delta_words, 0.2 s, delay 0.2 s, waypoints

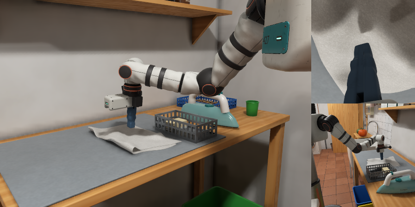R -95 262 897, -8 99 9, 76 0 65, 0. Camera 317, 0 20 98, 100 1 0

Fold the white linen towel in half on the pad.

R right 8 down 6 near 33 tipnear 5 tipright 5
